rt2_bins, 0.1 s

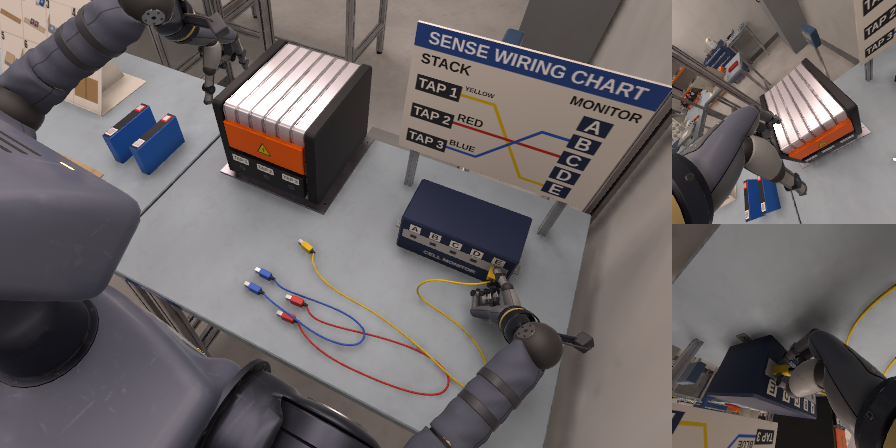R 584 -355 914, 91 41 -4, -10 14 -98, 2, tips 14 36 123, 16 61 126, 7 45 63, -11 43 56, -22 42 51. L 565 231 1200, 0 0 -100, -100 0 0, 72, tips 15 12 123, 16 -105 124, 6 -44 75, -10 -40 66, -22 -39 60. Base. Camera 34 -267 1692, 53 27 -80, 46 -89 1

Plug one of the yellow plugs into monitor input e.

0 128 128 128 128 128 128 242 128 127 128 128 129 128 128 128 128 128 128 128 128 128 128 128 128 128 128 128 128 64 128 128 128 128 128 128 128 128 128 128 128 128 128 128 128 128 128 128
